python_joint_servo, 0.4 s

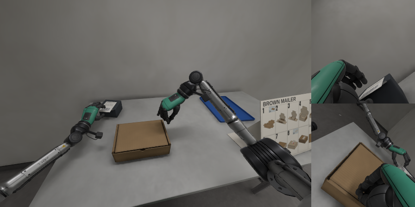R joints 57 34 -29 92 86 -101 -53, 501 -150 950, 0 0 -100, -8 100 0, 0, tips 14 46 122, 22 50 126, 3 49 124, -12 51 122, -28 88 110. L joints 43 43 -49 82 -83 -18 137, 705 206 886, 82 -22 -53, -51 14 -85, 31, tips 15 -24 125, 21 -70 125, 4 -70 125, -13 -70 122, -28 -73 109. Torso joints 225. Base. Head -10 26. Camera 157 -16 1294, 81 -16 -56, -17 -98 3
right.servo_j([0.993, 0.596, -0.498, 1.612, 1.508, -1.761, -0.933])
right.gripper.move(0.000)
right.move_thumb(0.014, 0.046, 0.122)
right.move_index(0.022, 0.050, 0.126)
right.move_middle(0.003, 0.049, 0.124)
right.move_ring(-0.012, 0.051, 0.122)
right.move_little(-0.028, 0.088, 0.110)
left.servo_j([0.752, 0.752, -0.862, 1.431, -1.448, -0.313, 2.390])
left.gripper.move(0.031)
left.move_thumb(0.015, -0.024, 0.125)
left.move_index(0.021, -0.070, 0.125)
left.move_middle(0.004, -0.070, 0.125)
left.move_ring(-0.013, -0.070, 0.122)
left.move_little(-0.028, -0.073, 0.109)
torso.move(0.225)
base.move(0.000, 0.000, 0.000)
head.move(-0.176, 0.453)

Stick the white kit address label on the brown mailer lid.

right.servo_j([0.993, 0.595, -0.498, 1.611, 1.508, -1.760, -0.934])
right.move_thumb(0.019, 0.069, 0.110)
right.move_index(0.019, 0.035, 0.118)
right.move_middle(0.004, 0.043, 0.121)
right.move_little(-0.027, 0.089, 0.110)
left.servo_j([0.787, 0.704, -0.888, 1.348, -1.543, -0.315, 2.479])
